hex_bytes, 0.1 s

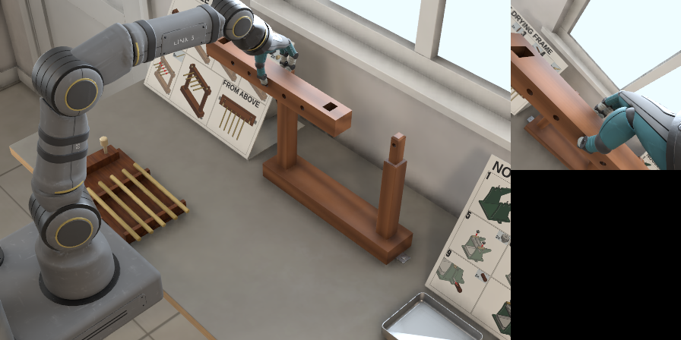R 22 919 1308, 4 100 5, 74 -6 67, 38, tips 13 12 105, 18 63 105, 4 63 106. Base. Camera 1280, -1 67 75, 100 2 0

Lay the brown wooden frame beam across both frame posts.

77387F808800800800B52800800800800800800800800800800800800
